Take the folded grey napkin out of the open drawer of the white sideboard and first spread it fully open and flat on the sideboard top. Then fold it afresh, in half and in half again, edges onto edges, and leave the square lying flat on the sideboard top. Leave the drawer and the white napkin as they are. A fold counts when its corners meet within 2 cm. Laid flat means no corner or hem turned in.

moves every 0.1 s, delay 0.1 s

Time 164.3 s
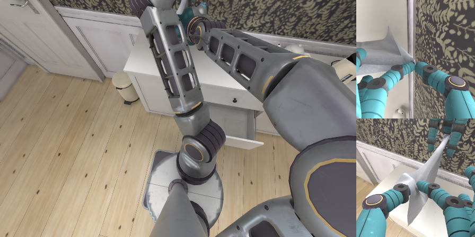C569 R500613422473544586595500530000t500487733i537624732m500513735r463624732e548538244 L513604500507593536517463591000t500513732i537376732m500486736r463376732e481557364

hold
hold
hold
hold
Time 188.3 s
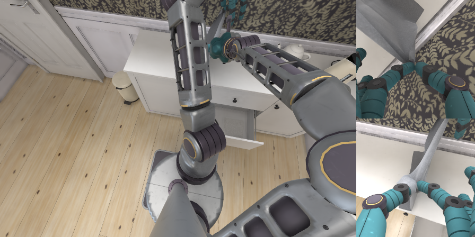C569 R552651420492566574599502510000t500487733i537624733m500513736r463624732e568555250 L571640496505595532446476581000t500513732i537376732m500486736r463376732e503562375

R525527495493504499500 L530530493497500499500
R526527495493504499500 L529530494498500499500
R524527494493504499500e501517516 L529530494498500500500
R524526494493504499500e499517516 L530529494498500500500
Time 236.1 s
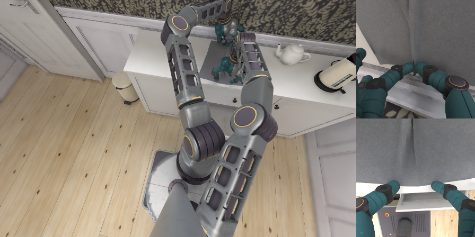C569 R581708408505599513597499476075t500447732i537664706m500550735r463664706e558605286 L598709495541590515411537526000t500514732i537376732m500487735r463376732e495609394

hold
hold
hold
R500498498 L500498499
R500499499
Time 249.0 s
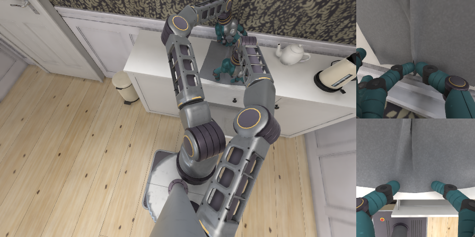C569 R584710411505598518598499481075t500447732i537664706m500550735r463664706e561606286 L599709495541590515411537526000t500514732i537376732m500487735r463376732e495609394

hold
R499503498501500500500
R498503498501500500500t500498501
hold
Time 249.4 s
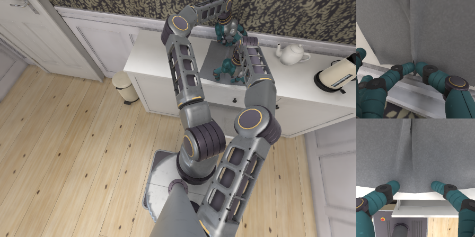C569 R585710411504598519598500482075t500446732i537664706m500550734r463664706e562607285 L599709495541590515411537526000t500514732i537376732m500487735r463376732e495609394

hold
Rt500499501m500501501
hold
Rm500502501
R498504499
Rt500499500
hold
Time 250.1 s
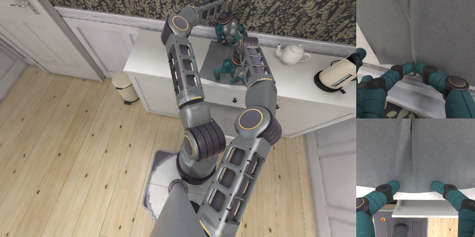C569 R585710411503598519598500482075t500447732i537664706m500550734r463664706e562607285 L599709495541590516411537526000t500514732i537376732m500487735r463376732e495609394

hold
hold
Rt500505500m500496500
Rm500495500
R498503498
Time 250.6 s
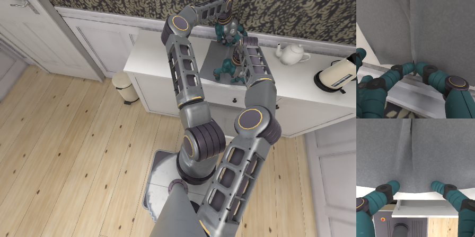C569 R585710411503598519598500482074t500447732i537664706m500549734r463664706e562607285 L599709495541590515411537526000t500514732i537376732m500487735r463376732e495609394

Rt500506500m500495500
R499504498t500506500m500495500
Rm500495500
Rt500506499m500495500
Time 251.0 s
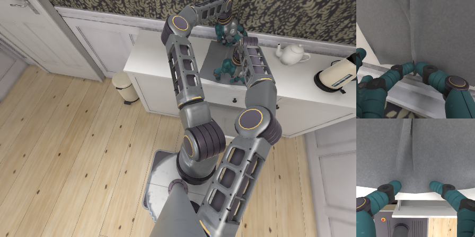C569 R585710411503598519598500482066t500451732i537664706m500545734r463664706e562606285 L599709495541590515411537526000t500514732i537376732m500487735r463376732e495609394

Rt500506499m500495500
Rt500506500m500495500
Rt500505500
Rt500505500m500495500
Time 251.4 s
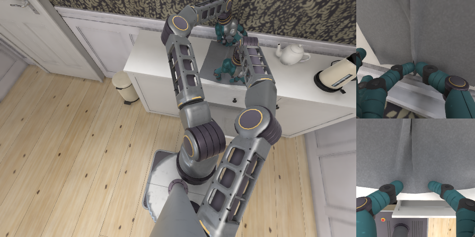C569 R585710411503598519598500482057t500456732i537664706m500541734r463664706e562607285 L599709495541590515411537526000t500514732i537376732m500487735r463376732e495609394

Rt500505500m500496500
Rt500505500m500496500
Rt500505500m500496500
Rt500505500m500496500
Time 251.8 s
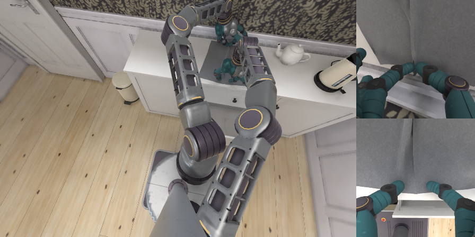C569 R584710411503598519598501482051t500459732i537664706m500538734r463664706e562607285 L599709495541590515411537526000t500514732i537376732m500487735r463376732e495609394

Rt500505500m500496501
Rt500506500m500496501
Rm500496500
Rt500506500m500495500
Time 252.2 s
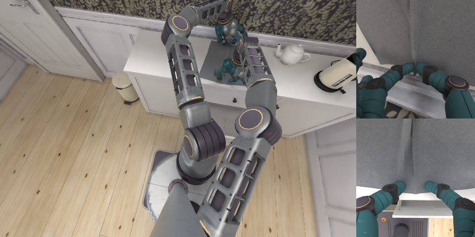C569 R585710411503598519598501481043t500463732i537664706m500534735r463664706e562607285 L599709495541590515411537526000t500514732i537376732m500487735r463376732e495609394

Rt500506500m500495500
Rt500506500m500495500
Rt500506500m500495500
Rt500506500m500495500
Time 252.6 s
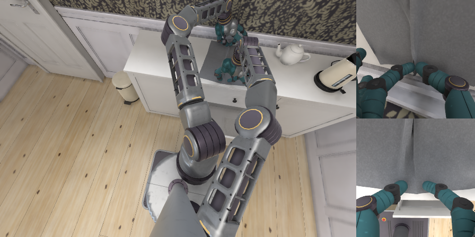C569 R584710411502598519598501482034t500466732i537664706m500528735r463664706e562607285 L599709495541590515411537526000t500514732i537376732m500487735r463376732e495609394

Rt500506499m500495500
R501504497t500507499m500495500
Rm500495500
Rt500506500m500495500
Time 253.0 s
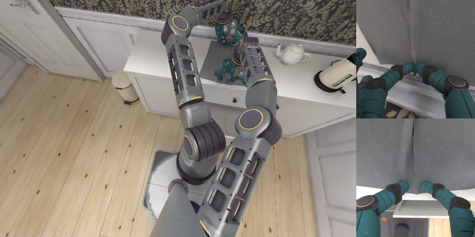C569 R584710411502598519598501482024t500471732i537664706m500522735r463664706e562607285 L599709495541590515411537526000t500514732i537376732m500487735r463376732e495609394

R500504497499500499500t500505500m500495500
Rt500505500m500495500
Rt500506500m500495500
Rm500495500
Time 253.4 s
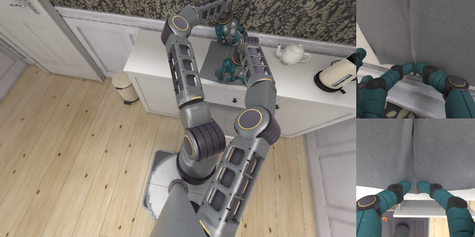C569 R584710411502598519598502481014t500474732i537664706m500517735r463664706e562607285 L599709495541590515411537526000t500514732i537376732m500487735r463376732e495609394

R501504497t500506500m500495500
Rt500506500m500495500
Rt500506500m500495500
Rt500507499m500495500
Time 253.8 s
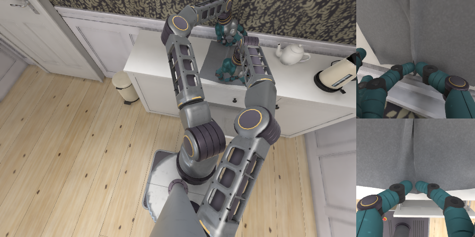C569 R584710411502598519598502481004t500478733i537664706m500511735r463664706e562607285 L599709495541590515411537526000t500514732i537376732m500487735r463376732e495609394

R501504497t500507499m500495500
Rt500507500
Rt500506500
Rt500507499
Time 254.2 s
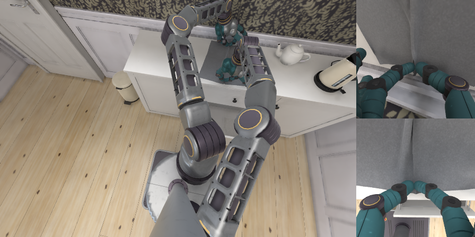C569 R584710411502598519598502481000t500482733i537664706m500508736r463664706e562607285 L599709495541590515411537526000t500514732i537376732m500487735r463376732e495609394

R501504497t500508499
Rt500508499
Rt500508499
Rt500507497i500499501m500491496r500499501
R502504497t500514493i500493506m500479490r500493506
Rt500521489i500490508m500468483r500490508
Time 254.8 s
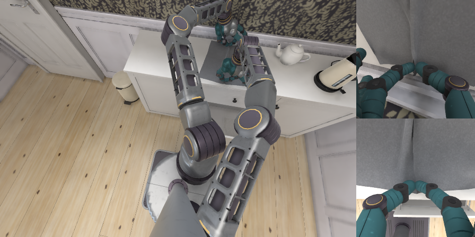C569 R584710411502598519598502481000t500486733i537663707m500509736r463664707e562607285 L599709495541590515411537526000t500514732i537376732m500487735r463376732e495609394

Rt500524488i500490508m500465481r500490508
Rt500523489i500490508r500490508
R500503497i500490507r500490507
Ri500489507r500489507
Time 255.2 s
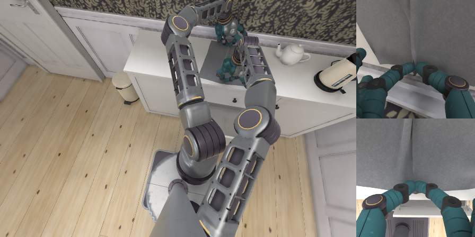C569 R584710411502598519598501481000t500487732i537651717m500508735r463651717e562607285 L599709495541590515411537526000t500514732i537376732m500487735r463376732e495609394

Ri500489507r500489507
R500504497i500489506r500489507
Ri500489506r500489506
Ri500489506r500489506
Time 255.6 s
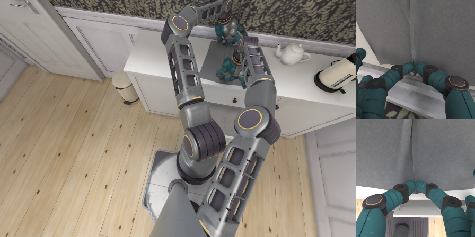C569 R584710411502598519598501481000t500487732i537637726m500508735r463637726e562607285 L599709495541590515411537526000t500514732i537376732m500487735r463376732e495609394

Ri500491505r500491504
Ri500492504r500492504
Rr500495502
hold
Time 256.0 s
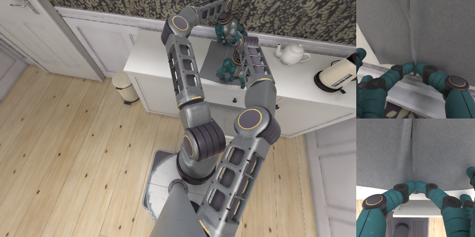C569 R584710411502598519598501481000t500487732i537626731m500508735r463627731e562607285 L599709495541590515411537526000t500514732i537376732m500487735r463376732e495609394

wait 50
R500501497t500522490m500466482
R500498497t500508494i500510495m500483489r500508496
R500495497t500488498i500526485m500516498r500513493
R500493497t500469500i500529482m500532499r500530482
